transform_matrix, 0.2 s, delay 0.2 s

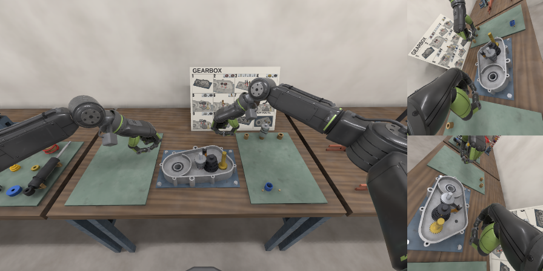R 566 -76 112, -1 -3 -100, 30 95 -4, 0, tips 17 35 106, 19 55 108, 7 44 66, -10 42 59, -21 41 53. L 480 187 119, 0 0 -100, -58 81 0, 0, tips 17 -35 106, 19 -56 108, 6 -44 68, -10 -41 61, -21 -41 55. Base. Head 0 43. Camera 106 1 541, 73 0 -68, 0 -100 0
right matrix: -0.955 0.298 -0.014 0.566 0.298 0.954 -0.035 -0.076 0.003 -0.037 -0.999 0.112; gripper: 0.000; thumb: 0.017 0.035 0.106; index: 0.019 0.055 0.108; middle: 0.007 0.044 0.066; ring: -0.010 0.042 0.059; little: -0.021 0.041 0.053
left matrix: -0.815 -0.580 -0.005 0.480 -0.580 0.815 -0.002 0.187 0.005 0.001 -1.000 0.119; gripper: 0.000; thumb: 0.017 -0.035 0.106; index: 0.019 -0.056 0.108; middle: 0.006 -0.044 0.068; ring: -0.010 -0.041 0.061; little: -0.021 -0.041 0.055
base: 0.000 0.000 0.000
head: -0.001 0.751

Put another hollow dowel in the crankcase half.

right matrix: -0.989 0.149 -0.006 0.570 0.149 0.988 -0.040 -0.008 0.000 -0.040 -0.999 0.105; thumb: 0.018 0.038 0.105; index: 0.019 0.051 0.106; middle: 0.007 0.044 0.065; ring: -0.011 0.042 0.059
left matrix: -0.815 -0.580 -0.005 0.480 -0.580 0.815 -0.003 0.187 0.006 0.000 -1.000 0.119; thumb: 0.017 -0.037 0.105; index: 0.019 -0.053 0.107; ring: -0.010 -0.041 0.060
head: 0.001 0.751
